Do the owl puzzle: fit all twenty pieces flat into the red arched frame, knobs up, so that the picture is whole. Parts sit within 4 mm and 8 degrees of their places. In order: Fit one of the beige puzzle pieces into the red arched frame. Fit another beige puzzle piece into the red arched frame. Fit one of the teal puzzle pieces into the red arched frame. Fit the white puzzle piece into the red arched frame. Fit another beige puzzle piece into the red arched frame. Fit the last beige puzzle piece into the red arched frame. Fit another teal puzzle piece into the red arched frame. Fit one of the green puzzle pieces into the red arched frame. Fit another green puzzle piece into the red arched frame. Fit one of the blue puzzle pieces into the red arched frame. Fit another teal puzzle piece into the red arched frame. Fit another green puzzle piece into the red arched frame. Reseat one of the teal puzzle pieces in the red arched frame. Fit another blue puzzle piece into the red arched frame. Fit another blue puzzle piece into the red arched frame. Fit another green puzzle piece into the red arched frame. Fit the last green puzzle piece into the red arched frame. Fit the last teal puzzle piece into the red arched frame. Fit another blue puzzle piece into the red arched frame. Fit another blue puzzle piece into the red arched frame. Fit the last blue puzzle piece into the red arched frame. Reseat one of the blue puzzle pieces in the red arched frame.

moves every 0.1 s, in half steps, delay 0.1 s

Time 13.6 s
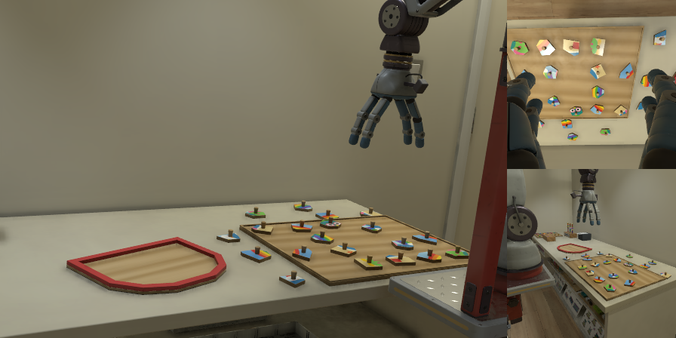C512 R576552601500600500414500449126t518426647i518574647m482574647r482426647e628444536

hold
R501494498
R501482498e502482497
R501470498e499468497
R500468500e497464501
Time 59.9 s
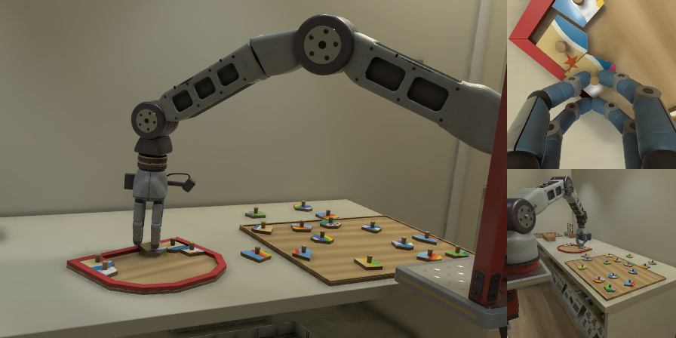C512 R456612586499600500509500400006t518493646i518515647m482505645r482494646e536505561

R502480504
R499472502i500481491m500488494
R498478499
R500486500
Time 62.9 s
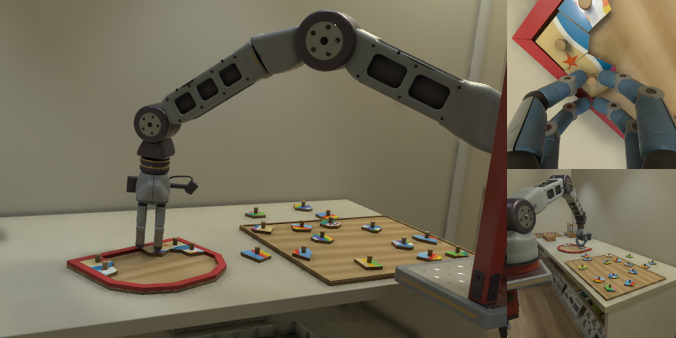C512 R457612586498600504515504401018t519485647i518519647m482511646r482488646e537502560

R537454531i500505500r500492501
R560468556498498499500t500498500i500500501
R575486577i500498500
R590498592498498499500i500497500
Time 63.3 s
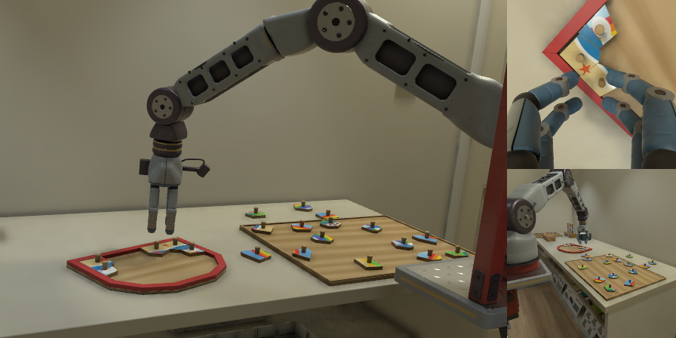C512 R464604592498600504516504401030t518479647i518525646m482521647r482479647e542494563

R598502597498498499500
R602504599
R601504597498498496500
R601500597
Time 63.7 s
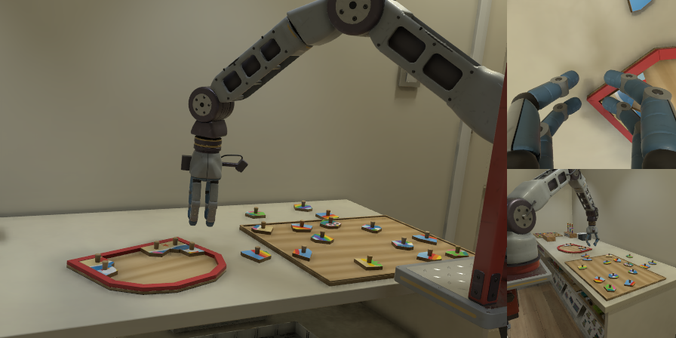C512 R486604614498600502517502401028t519478647i518522647m482521647r482479647e555485577

R598500597498498499500
R588498587
R575504574
R554504555499498497500
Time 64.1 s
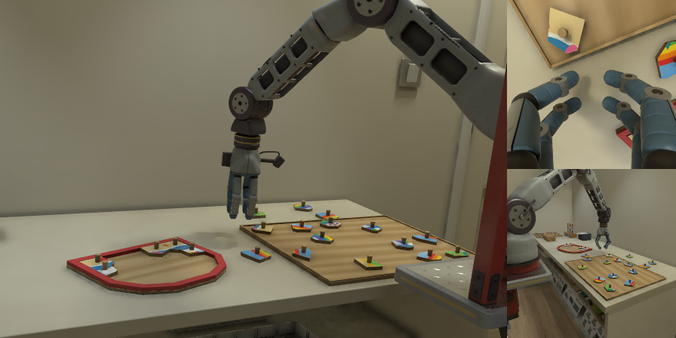C512 R506605633499600500518501402028t519478647i518522646m482521647r482479647e564482588

R536504537
R515502518
R506502506
hold
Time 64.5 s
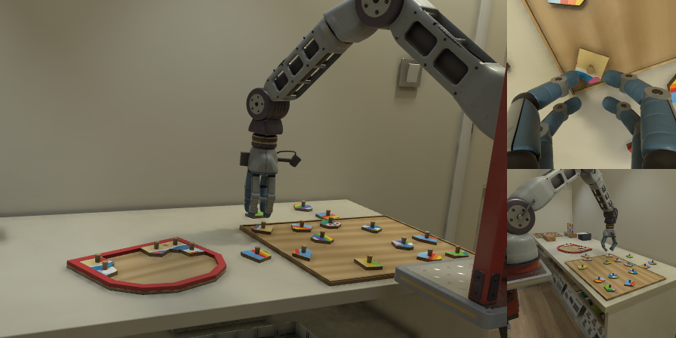C512 R512605639500600500519500402028t519478647i518522646m482521647r482479647e566483591

hold
R498516499t500502500i500499500m500498500r500502500
R498530499t500505500i500495500m500495500r500505500
R498536499
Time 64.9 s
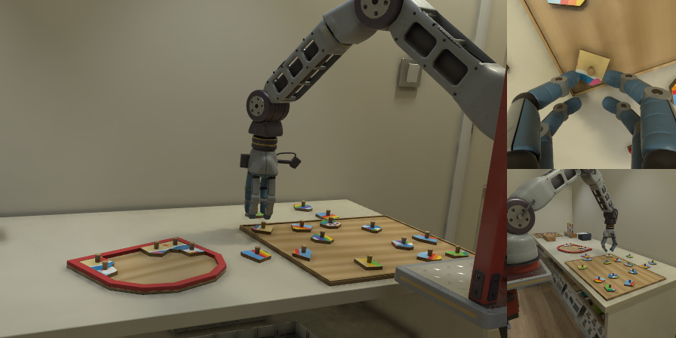C512 R512609639500600500519500402025t519480647i518521646m482520647r482480647e565484591

R500526500t500505500i500495500m500495500r500506500
R500518500t500505500i500495500m500495500r500506500
R500512500t500505500i500495500m500495500r500506500
Rt500505500i500495500m500495500r500506500
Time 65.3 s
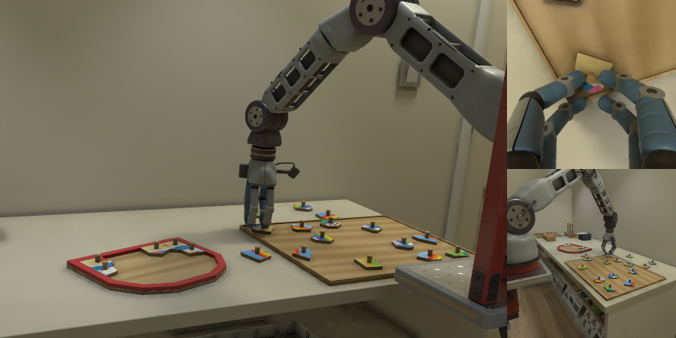C512 R512613639500600500519500402012t519487647i518515647m482514647r482487647e564487592

Rt500505500i500495500m500495500r500506500
Rt500501500i500499500m500495500r500506500
Rm500495500r500506500
Ri500500499m500494499
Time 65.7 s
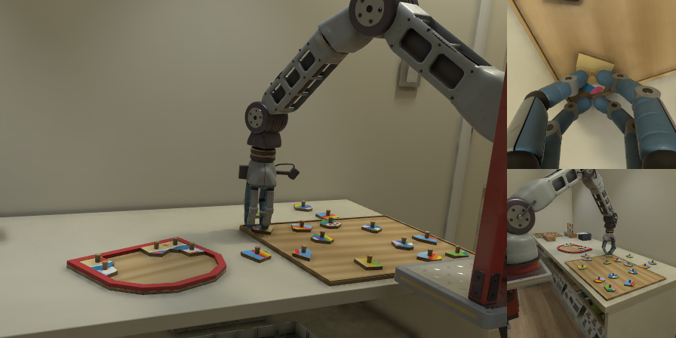C512 R512613639500600500519500402009t519488647i518514647m482509647r482493647e564487592

Rt500505498i500494498m500496498r500504498
Rt500509497i500489496m500492496r500509495
R500496500t500507498i500491497m500494497r500506496
R500482500r500506497
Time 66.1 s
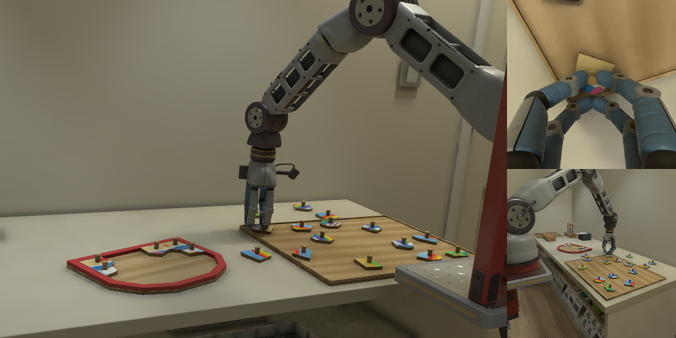C512 R512613639500600500519500402007t519490647i518513647m482507646r482495646e564487592

R498466496500504500500i500491497
R489458487500518500500m500494497
R479460473500538500500r500507497
R463474457500562500500t500506497i500490497
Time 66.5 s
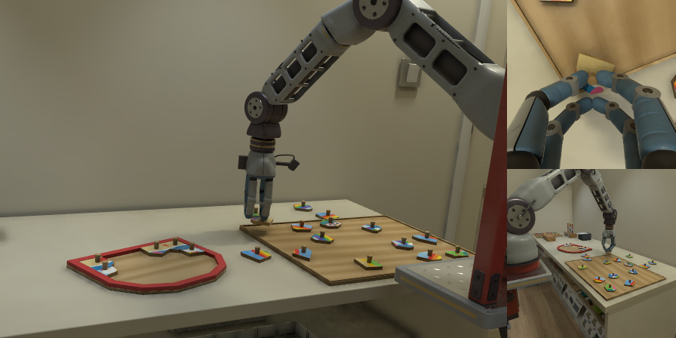C512 R510605637500600500505500400007t519490647i518513647m482507646r482495646e565482589

R450490443500582500500t500507497i500490496m500493497r500508496
R442500433498596499500t500508496i500488495m500491496r500510495
R439500429500606500500t500509496i500487494m500490495r500511494
R437502426500610500500t500510495i500485494m500488494r500512494
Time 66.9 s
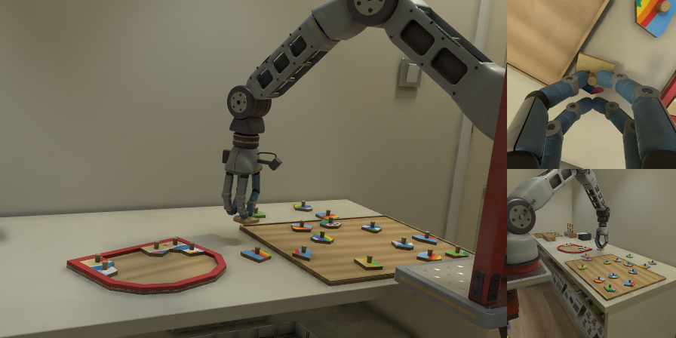C512 R499604624500600500443501418006t519490647i518512647m482507646r482495646e559483582

R436502423499612502500t500511495i500484493m500487493r500513493
R434502426499612502500m500487494
R435498429500612500500
R434500426500612500500
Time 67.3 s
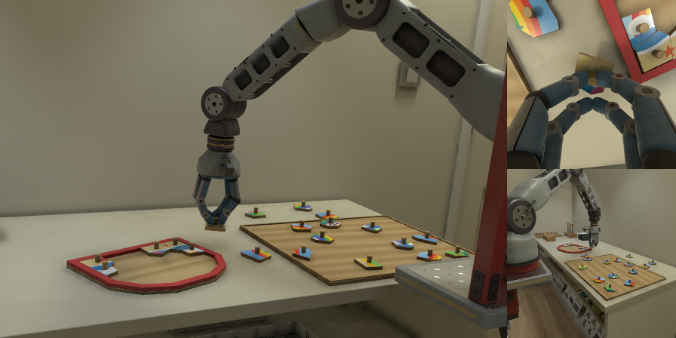C512 R485604608500600501401501484006t519491646i518512646m482506645r482495646e552485573

R435502422499612502500
R436502420499612502500
R436500423500612500500
R434500424500612500500
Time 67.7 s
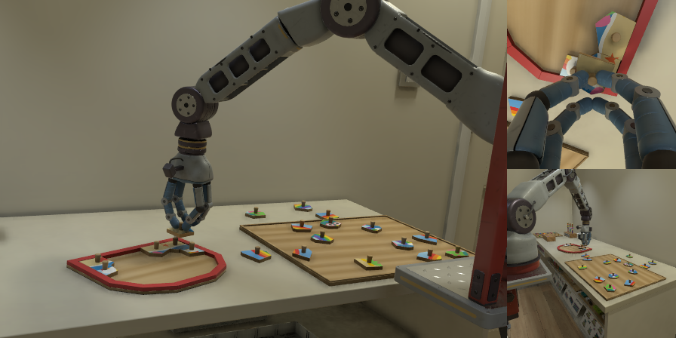C512 R471604592501600500420500560006t519491646i518512646m482506646r482495646e545490564

R432502423499612502500
R435502422499612502500
R438506424500610500500
R446510434500600500500
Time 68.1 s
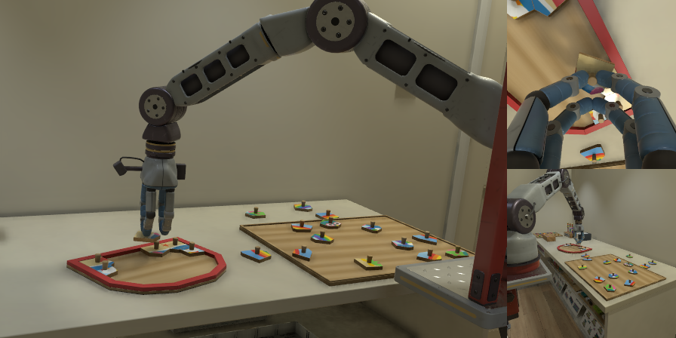C512 R458605576501600500488500599006t519491646i518512646m482506646r482495646e538498556

R453512446500584500500
R467508462499562502500
R480506472499542502500
R490502485500522500500
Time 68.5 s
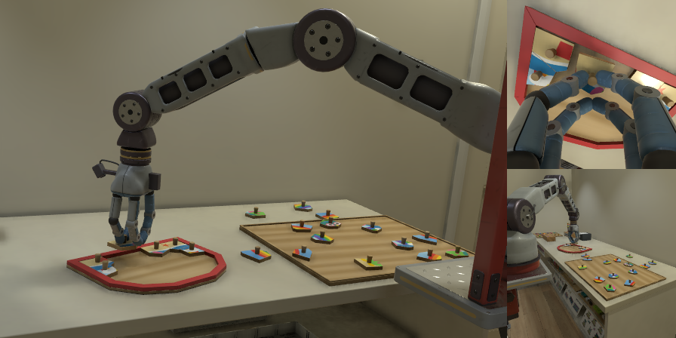C512 R450606567500600499535500594006t519491646i518512646m482506646r482495646e534504551

R497502494500508500500
R500500500
hold
R499502502
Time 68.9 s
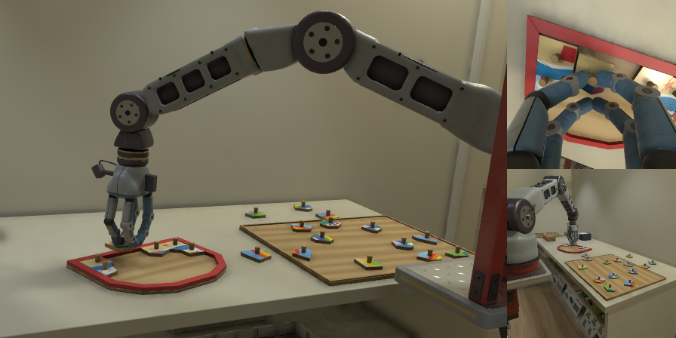C512 R450607566500600499538500592006t519491646i518512646m482506646r482495646e534504550

R498510499
R497522498
R495526497
R496522500
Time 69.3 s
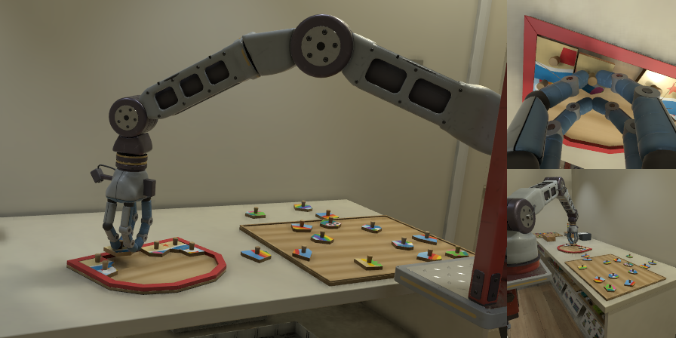C512 R449610566500600499538500592006t519491646i518512646m482506646r482495646e533507550

R500516500
R502512501
R498508499
R496508500
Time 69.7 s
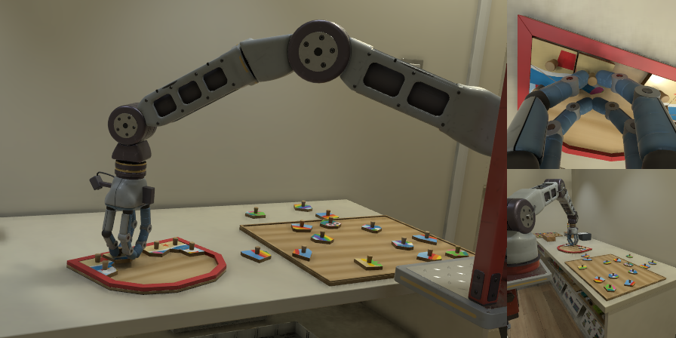C512 R449613566500600499538500592006t519491646i518512646m482506646r482495646e532509551

R496504500
hold
hold
R500502500t500508497i500488496m500490496r500510496
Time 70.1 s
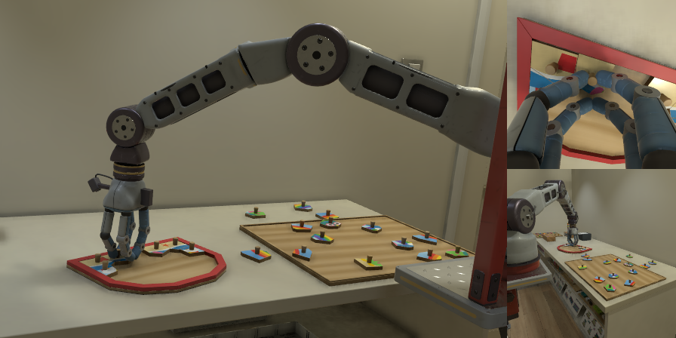C512 R448614566500600499538500592006t519491646i518512646m482506646r482495646e532510551

Rt500503499i500496499m500497499r500503499
Rt500499500i500501500m500501500r500499500
hold
Rt500499500
R500498500i500501500m500501500r500499500
R503482499t500497500i500503500m500503500r500497500
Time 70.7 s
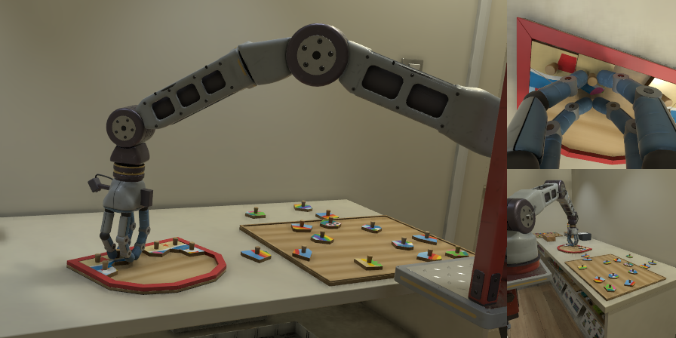C512 R448614566500600500538500592009t519489647i518514647m482508646r482494646e532510551

R506466501t500493499i500507499m500508500r500491500
R518454513500504500500t500490499i500509499m500511500r500487500
R537456529500510500500t500492500i500508500m500511501r500488501
R565470548500518500500i500504500
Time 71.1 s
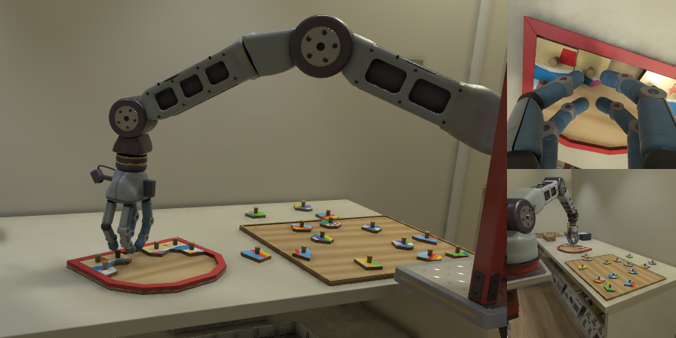C512 R451607567500600500540500592024t519481646i518521646m482516646r482484646e535501552

R589488562500524500500i500500501r500496500
R603502577500528500500r500498500
R609506583501530498500m500501500
R612504582501532498500i500499500
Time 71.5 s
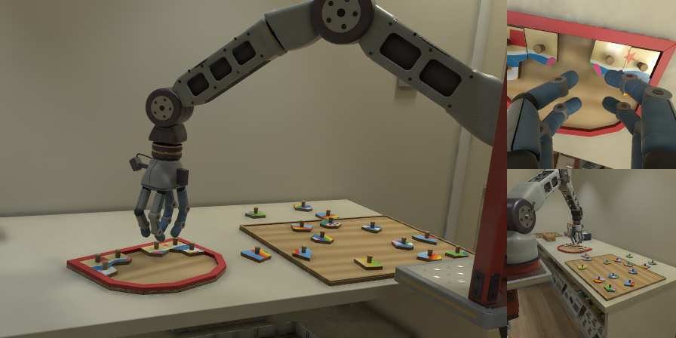C512 R470605581499600500556501583029t519478647i518523647m482521647r482479647e546487560

R612500578500532500500
R613500576500532500500
R615500577499532497500
R618498579499532497500
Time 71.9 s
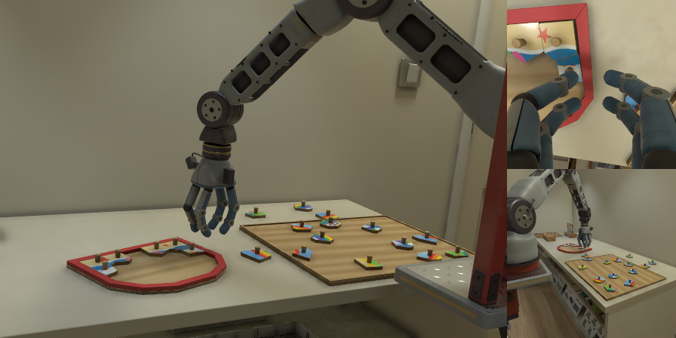C512 R490605595499600500571501570028t519478647i518522647m482522647r482479647e554479567

R621494583501532498500
R618492584501532498500
R613494583501532498500
R613496583500532500500
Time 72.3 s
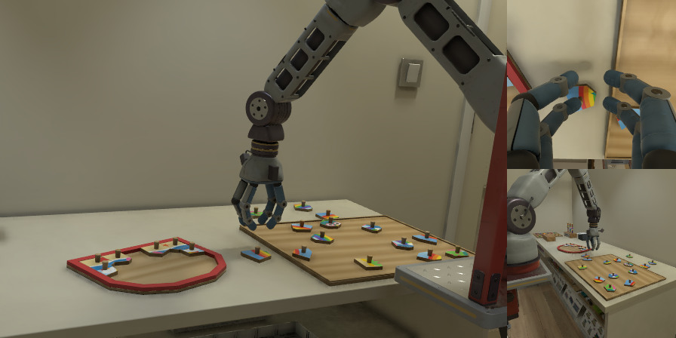C512 R518604614500600499587501549028t519478647i518522647m482522647r482479647e570470579

R614498581500532500500
R615500580501532498500
R615502580501532498500
R615502580501532498500
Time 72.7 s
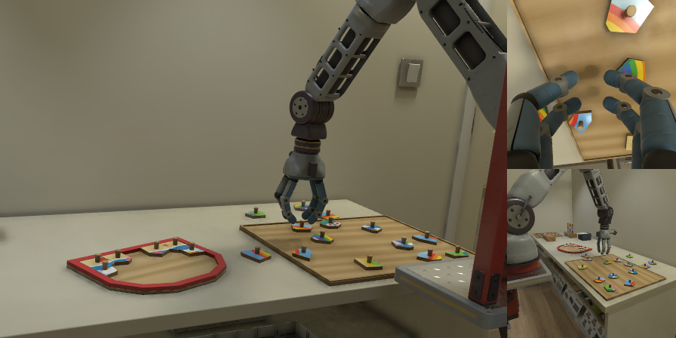C512 R542604631499600499596501527028t519478647i518522647m482522647r482479647e584467589

R615502580501530498500
R618504579501530498500
R619506577501532498500
R608510568500528500500
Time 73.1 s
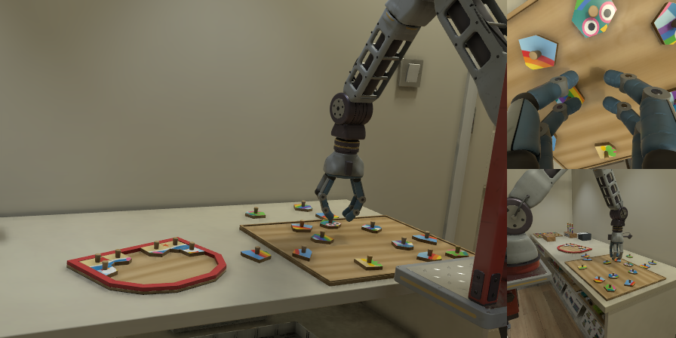C512 R564604646499600500600501508028t519478647i518522647m482522647r482479647e594467596

R589510557500524500500
R563508542501518498500
R540504526501512498500
R520502514
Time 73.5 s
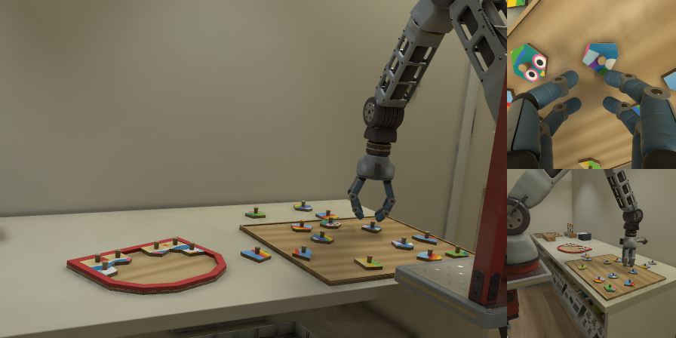C512 R583606658499600499599501490028t519478647i518522647m482522647r482479647e604469603

hold
hold
hold
R498516499t500504500i500496500m500496500r500503500
